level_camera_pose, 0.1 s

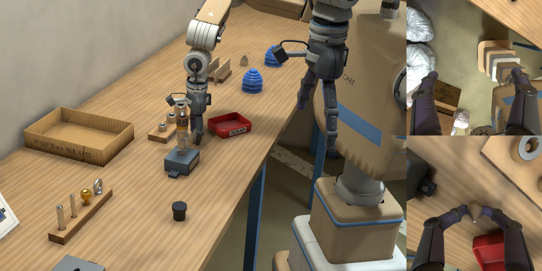R -2 736 1308, 0 100 0, -22 0 97, 23, tips 0 -19 146, 0 20 146. L 203 409 791, 0 100 0, -15 0 99, 126, tips 0 75 146, 0 -74 147. Base. Camera 753, 1 49 87, 100 -3 0
R500684577500600500478500597023t500500500i500500500 L551602448500600500485500599126t500500500i500500500 B500500500

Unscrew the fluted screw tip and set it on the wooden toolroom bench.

R499684577500600500478500597008t500522490i500469485
